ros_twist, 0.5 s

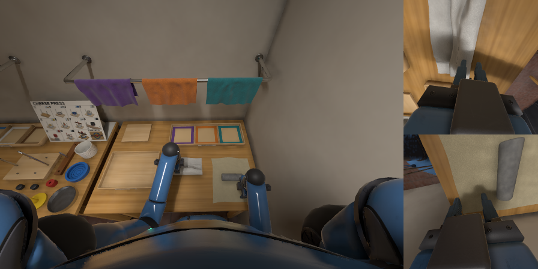R 288 -229 72, 0 0 -100, 100 -2 0, 48. L 419 131 87, -1 0 -100, -100 3 1, 22. Base. Camera 103 -3 857, 59 -2 -80, -3 -100 0

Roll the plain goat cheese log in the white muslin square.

right_twist: {linear: {x: -0.036, y: -0.038, z: -0.009}, angular: {x: 0.01, y: 0.00, z: -0.02}}
right_gripper: {position: 0.053}
left_twist: {linear: {x: -0.011, y: -0.011, z: -0.003}, angular: {x: 0.00, y: -0.01, z: 0.00}}
left_gripper: {position: 0.018}
cmd_vel: {linear: {x: 0.000, y: 0.000}, angular: {z: 0.000}}
